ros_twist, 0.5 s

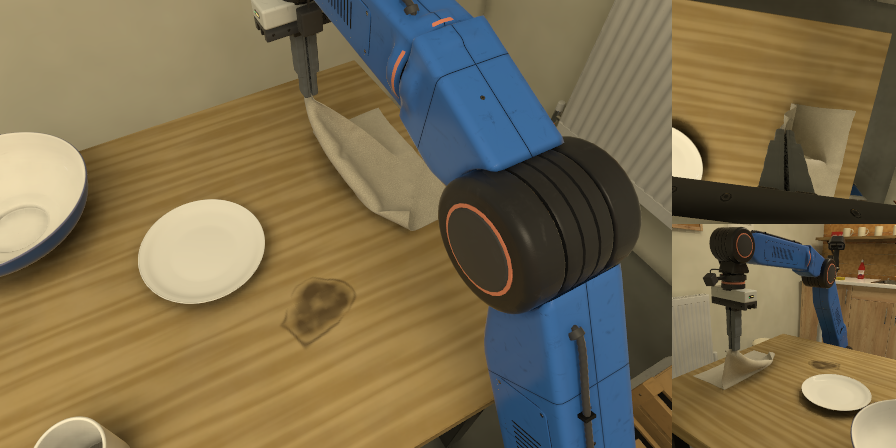R 256 -868 138, -3 0 -100, -100 1 3, 2. Camera 520 -246 647, -27 -54 -80, -89 46 -2

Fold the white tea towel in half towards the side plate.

twist: {linear: {x: 0.194, y: -0.006, z: -0.094}, angular: {x: 0.01, y: 0.43, z: 0.00}}
gripper: {position: 0.000}
